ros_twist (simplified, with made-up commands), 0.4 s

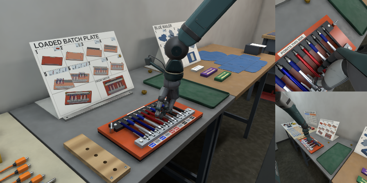R 362 -446 62, 60 1 -80, -80 -1 -60, 9, tips 15 30 124, 16 63 125, 6 44 74. Base. Camera 930 -78 460, -69 -58 -42, -66 75 5

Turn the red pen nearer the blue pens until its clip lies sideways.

twist: {linear: {x: 0.044, y: -0.002, z: 0.011}, angular: {x: 0.00, y: 0.00, z: 0.00}}
gripper: {position: 0.008}
thumb: {thumb_x: 0.000, thumb_y: 0.000, thumb_z: 0.000}
index: {index_x: 0.000, index_y: 0.000, index_z: 0.000}
middle: {middle_x: 0.000, middle_y: 0.000, middle_z: 0.000}
cmd_vel: {linear: {x: 0.000, y: 0.000}, angular: {z: 0.000}}
